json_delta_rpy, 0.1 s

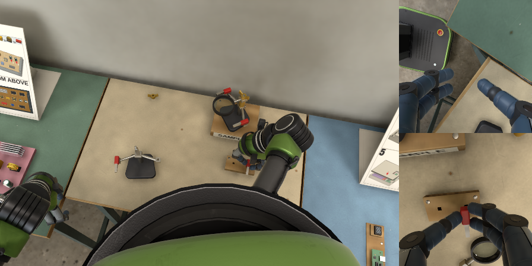R 450 -407 49, 0 0 -100, -30 -95 0, 7, tips 0 -12 145, 12 11 146, -12 12 146. L 358 115 99, 0 0 -100, 98 17 0, 32, tips 0 25 146, 12 -24 147, -12 -24 147. Base. Camera 101 -211 995, 44 -6 -90, -9 -100 2

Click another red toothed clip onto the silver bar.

{"right": {"position": {"x": 1.0, "y": 18.8, "z": 9.8}, "rotation": {"roll": -0.3, "pitch": 0.0, "yaw": 0.9}, "grip": 0.00}, "left": {"position": {"x": 0.0, "y": -0.3, "z": 0.0}}}
